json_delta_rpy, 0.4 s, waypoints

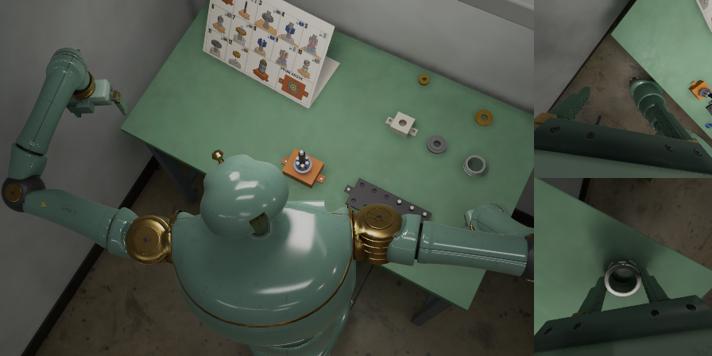R 127 -546 880, 0 0 -100, -99 -15 0, 57. L 394 419 1251, 0 0 -100, 0 -100 0, 110. Base. Camera -265 -117 2548, 34 8 -94, 0 -100 -9

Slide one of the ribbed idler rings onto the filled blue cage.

{"right": {"position": {"x": 1.0, "y": -0.1, "z": 10.0}, "grip": 0.43}, "left": {"position": {"x": 0.1, "y": 0.0, "z": -0.1}}, "base": {"forward": 0.1, "left": 0.1, "turn_left": 0.0}}
